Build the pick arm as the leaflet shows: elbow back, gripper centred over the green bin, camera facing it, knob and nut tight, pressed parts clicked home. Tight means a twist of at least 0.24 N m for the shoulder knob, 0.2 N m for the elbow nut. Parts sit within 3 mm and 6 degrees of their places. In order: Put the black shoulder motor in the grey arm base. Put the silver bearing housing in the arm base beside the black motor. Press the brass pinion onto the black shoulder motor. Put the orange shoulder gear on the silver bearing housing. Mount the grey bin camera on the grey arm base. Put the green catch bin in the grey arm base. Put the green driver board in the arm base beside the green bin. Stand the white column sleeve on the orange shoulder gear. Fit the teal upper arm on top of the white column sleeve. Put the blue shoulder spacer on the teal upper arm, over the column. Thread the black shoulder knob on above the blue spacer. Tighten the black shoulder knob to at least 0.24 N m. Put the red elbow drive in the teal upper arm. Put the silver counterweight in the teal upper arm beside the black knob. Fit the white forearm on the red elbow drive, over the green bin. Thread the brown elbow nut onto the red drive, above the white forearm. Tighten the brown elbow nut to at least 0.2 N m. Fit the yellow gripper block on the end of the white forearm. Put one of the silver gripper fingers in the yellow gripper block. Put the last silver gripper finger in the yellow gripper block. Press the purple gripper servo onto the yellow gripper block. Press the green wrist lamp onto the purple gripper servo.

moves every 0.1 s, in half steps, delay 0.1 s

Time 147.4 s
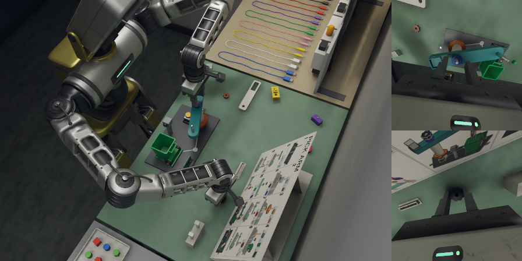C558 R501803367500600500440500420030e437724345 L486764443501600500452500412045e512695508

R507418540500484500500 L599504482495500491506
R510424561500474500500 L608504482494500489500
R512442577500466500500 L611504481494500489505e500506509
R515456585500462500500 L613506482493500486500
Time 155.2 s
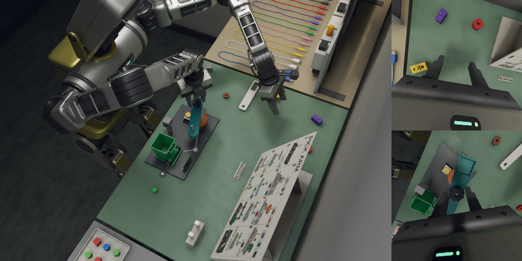C558 R483767444500600500588500548040e450677390 L557779443533593482452500412059e513709518

R500500500500390500500
R502500501500388500500
R500500500500388500500
R500500500500390500500e508524486
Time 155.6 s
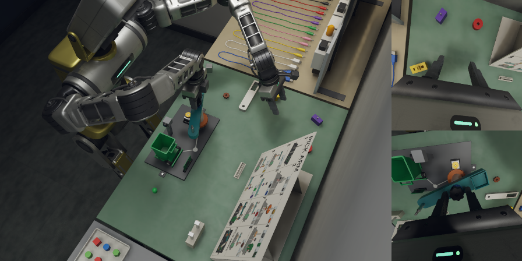C558 R483767444500600500535500594040e453684384 L557779443533593482452500412059e513709518

R500500500500390500500
R500500500500388500500
R500502500500388500500
R500500500500388500500
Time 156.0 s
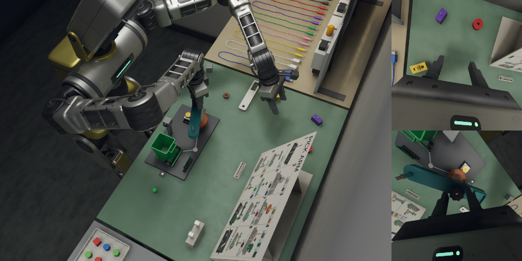C558 R483767444500600500447500585040e455690381 L557779443533593482452500412059e513709518

R500500500500390500500
R500500500500390500500
R500500500500388500500e503516493
R500500500500388500500
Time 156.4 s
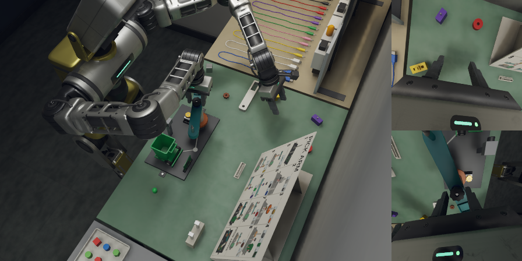C558 R483767444500600500402500520040e456695379 L557779443533593482452500412059e513709518

R500500500500390500500
R500500500500390500500
R500500500500388500500
R499500502500388500500
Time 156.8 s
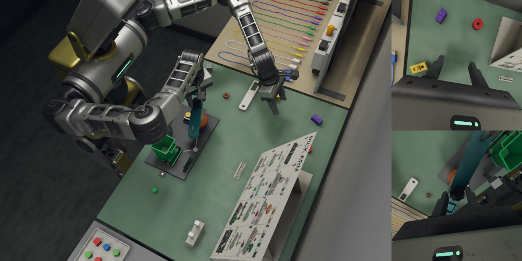C558 R483767443500600500418500442040e457699378 L557779443533593482452500412059e513709518

R500502500500388500500
R500502500500388500500
R500500500500390500500e501508498
R500500500500390500500
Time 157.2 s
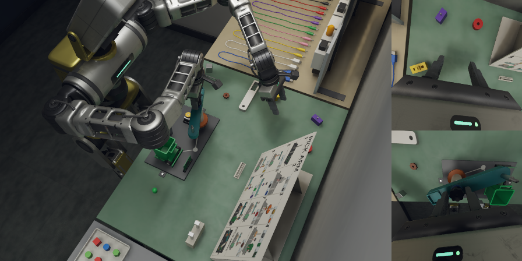C558 R483768444500600500487500401040e457703377 L557779443533593482452500412059e513709518

R500500500500388500500
R500500500500394500500
R500500500498420499500
R500500500498452499500
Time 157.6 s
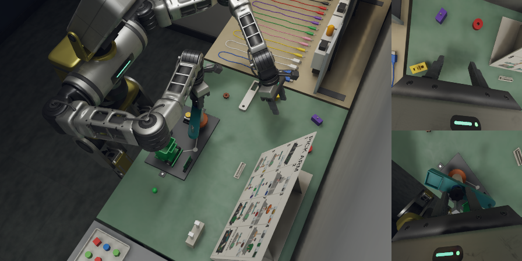C558 R483767444500600500562500421040e457705376 L557779443533593482452500412059e513709518

R500500500500478500500
hold
hold
R500500500500500500460
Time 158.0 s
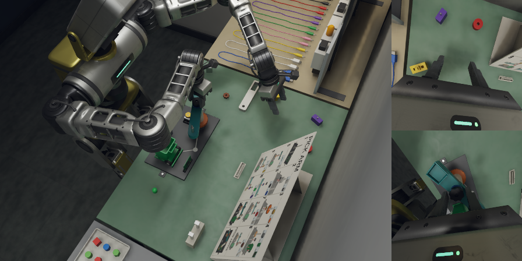C558 R483767444500600500578500437040e458706376 L557779443533593482452500412059e513709518

hold
hold
hold
R500500500500508500500
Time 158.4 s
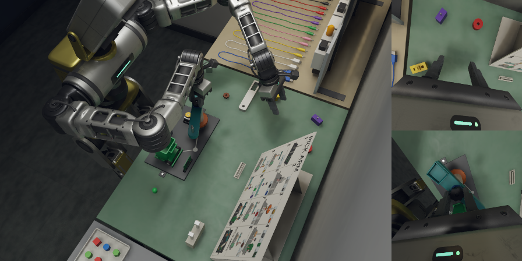C558 R483767444500600500578500438030e458706376 L557779443533593482452500412059e513709518

R500500500500544500500
R500500500500584500500
R500500500500602500500
R500500500500606500500e498484504
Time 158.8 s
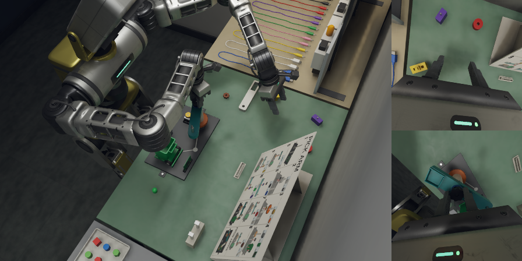C558 R483767444500600500555500417030e457705376 L557779443533593482452500412059e513709518

R500500500500608500500
R500500500500608500500
R500500500500606500500
R500500500500606500500e498482505
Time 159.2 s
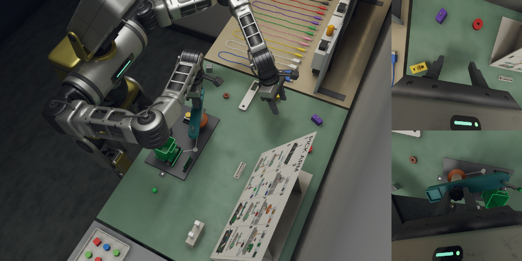C558 R483768444500600500480500402030e457702377 L557779443533593482452500412059e513709518

R500500500500608500500
R500500500500608500500
R500500500500608500500
R500500500500606500500
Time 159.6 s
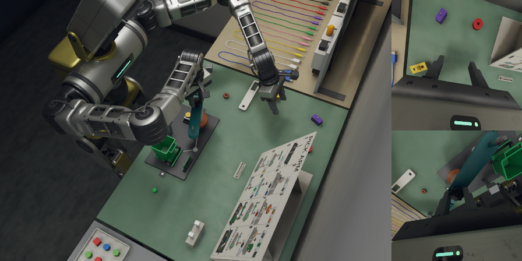C558 R483768444500600500417500444030e457699378 L557779443533593482452500412059e513709518

R500500500500606500500e495476507
R500498500500608500500
R500498500500608500500
R500498500500608500500
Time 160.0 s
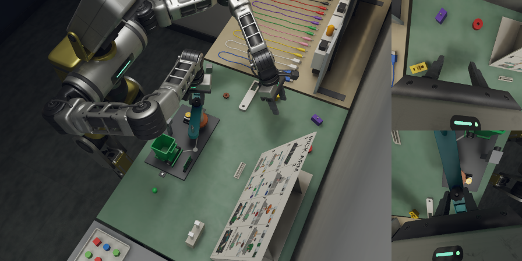C558 R483768444500600500402500519030e456695379 L557779443533593482452500412059e513709518

R500498500500608500500
R500498500500606500500
R500498500500606500500e492470514
R500498500500608500500
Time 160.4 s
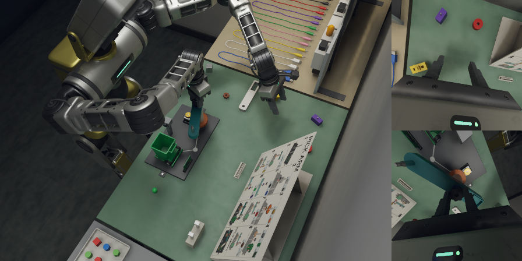C558 R483768444500600500444500583030e455691381 L557779443533593482452500412059e513709518

R500498500500608500500
R500498500500608500500
R501498498500606500500
R501498498500606500500
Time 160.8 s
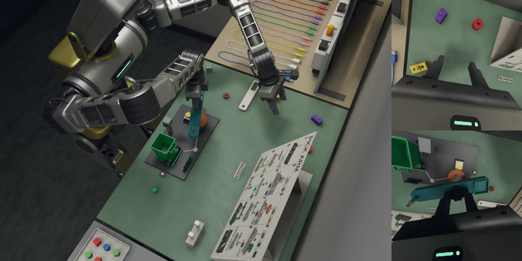C558 R483768444500600500520500598030e453684384 L557779443533593482452500412059e513709518

R501498498500608500500
R501498498500608500500
R501498498498606499500
R501498498498600499500
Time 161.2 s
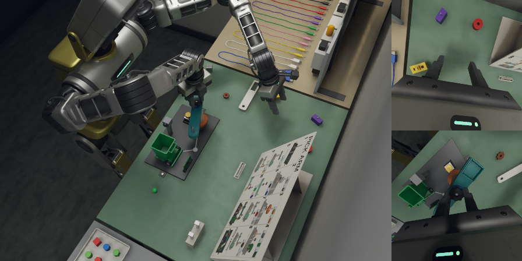C558 R483768444500600500577500563030e451679388 L557779443533593482452500412059e513709518

R501498498500564500500
R501498498500524500500
hold
hold
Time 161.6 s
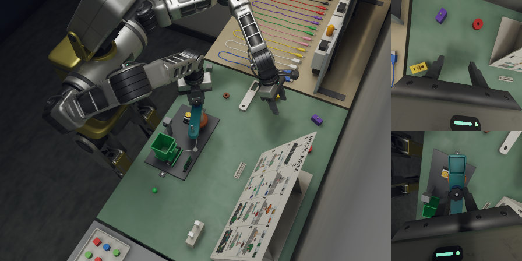C558 R483768444500600500599500511030e449675392 L557779443533593482452500412059e513709518

R501498498498500499510
hold
R500500500500498500500
R499500502
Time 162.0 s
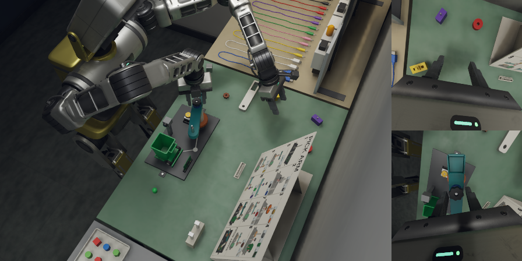C558 R483767443500600500599500510040e449675392 L557779443533593482452500412059e513709518

R499500502500492500500
R500500500500454500500
R500500500500412500500
R500500500500392500500
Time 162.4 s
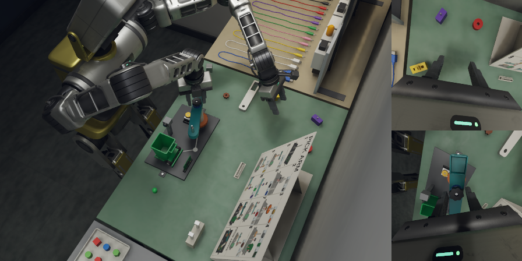C558 R483767444500600500597500524040e449676391 L557779443533593482452500412059e513709518

R500500500500388500500
R500500500500388500500
R500500500500388500500
R500500500500388500500
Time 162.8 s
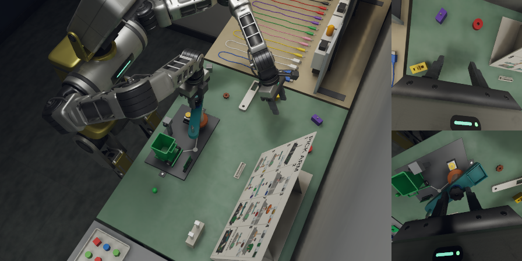C558 R483767444500600500558500581040e452683385 L557779443533593482452500412059e513709518

R500500500500386500500
R500500500500386500500e507522488
R500502500500388500500
R500500500500388500500
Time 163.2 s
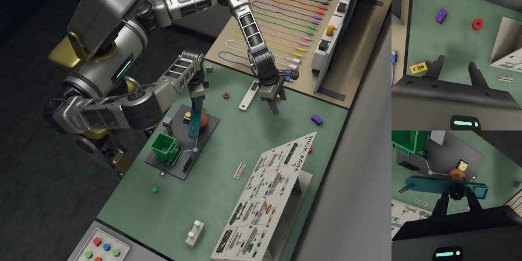C558 R483767444500600500469500595040e454689382 L557779443533593482452500412059e513709518

R500500500500388500500
R500500500500388500500
R500500500500388500500
R500500500500386500500
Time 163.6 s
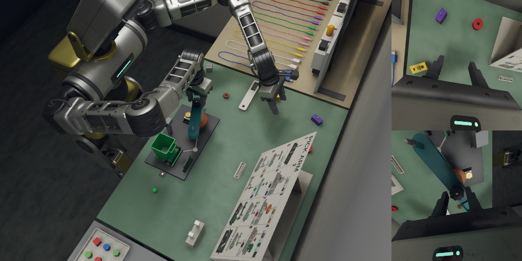C558 R483767444500600500409500543040e456694379 L557779443533593482452500412059e513709518

R500500500500386500500
R500500500500388500500
R500502500500388500500e502512496
R500500500500388500500
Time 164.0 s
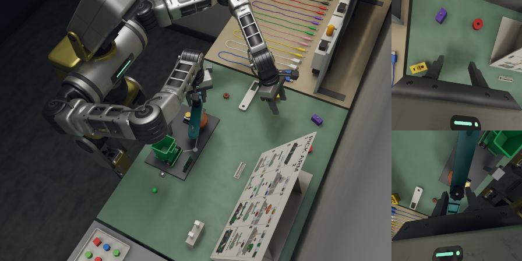C558 R483767444500600500407500462040e457699378 L557779443533593482452500412059e513709518

R500500500500386500500
R500500500500386500500
R500500500500388500500
R500500500500388500500
